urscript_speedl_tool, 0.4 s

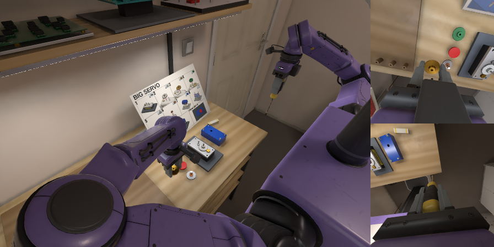R 387 383 628, 0 100 0, 73 0 68, 30. L -40 560 354, 0 100 1, 67 -1 74, 38. Base. Camera 1523, 0 68 73, 100 -1 0

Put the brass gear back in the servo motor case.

speedl(in_tool([0.000, 0.000, 0.000, 0.00, 0.00, 0.00]), a=5) # right
rq_move(200) # right
speedl(in_tool([0.032, 0.203, -0.029, 0.00, 0.00, 0.00]), a=5) # left
rq_move(178) # left
set_base([0.000, 0.000, 0.000])
